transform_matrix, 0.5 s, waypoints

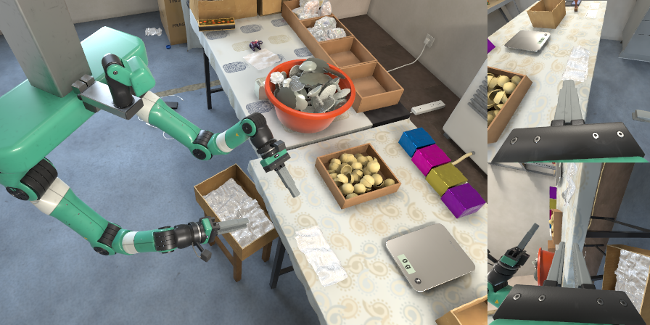R 500 54 787, 63 73 -24, -16 -18 -97, 14. L 610 181 866, 76 -31 -57, -38 -92 0, 0. Base. Camera 739 -449 1768, -28 57 -77, 89 46 2
right matrix: 0.757 -0.159 0.634 0.500 -0.654 -0.182 0.735 0.054 -0.002 -0.970 -0.241 0.787; gripper: 0.014
left matrix: 0.522 -0.384 0.762 0.610 -0.220 -0.923 -0.315 0.181 0.825 -0.003 -0.566 0.866; gripper: 0.000
base: 0.000 0.000 0.000

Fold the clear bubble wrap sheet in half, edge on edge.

right matrix: 0.757 -0.158 0.635 0.500 -0.654 -0.180 0.735 0.054 -0.002 -0.971 -0.240 0.787; gripper: 0.054
left matrix: 0.528 -0.387 0.756 0.610 -0.220 -0.922 -0.318 0.181 0.820 0.001 -0.572 0.867; gripper: 0.040
